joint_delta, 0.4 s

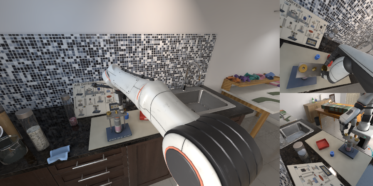R joints -16 3 93 -45 67 30, 640 98 198, -1 -1 -100, 92 -39 -1, 11, tips 22 43 176, 22 88 178, 9 62 93, -14 58 82, -30 58 75. Torso joints 430. Camera 30 136 618, 86 -20 -46, -23 -97 0

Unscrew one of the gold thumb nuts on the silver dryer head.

R584475529792374088489t501517496i502482495m500501496r499502498l500501498
